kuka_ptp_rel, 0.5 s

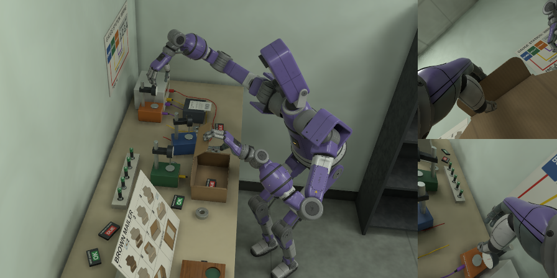R joints 143 81 -77 77 92 -88 -9, 485 -518 267, 0 0 -100, 99 10 0, 48, tips 15 16 124, 21 78 126, 4 78 126, -13 78 122. L joints 71 34 -50 131 -20 -31 62, 513 -45 238, 75 -59 -29, -17 25 -95, 44, tips 15 -19 125, 21 -77 125, 4 -79 124, -12 -77 121. Torso joints 361. Base. Camera 1359 1160 1425, -45 -64 -62, -84 54 5

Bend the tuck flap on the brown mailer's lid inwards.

L: PTP_REL {A1 1.17, A2 1.68, A3 -1.63, A4 2.27, A5 4.77, A6 -5.27, A7 -0.55}
L: GRIP(39.2)
L: SET_index({index_x 0.5, index_y 3.0, index_z -0.1})
L: SET_middle({middle_x -0.5, middle_y 1.1, middle_z 0.5})
L: SET_ring({ring_x 0.0, ring_y 2.1, ring_z 0.0})
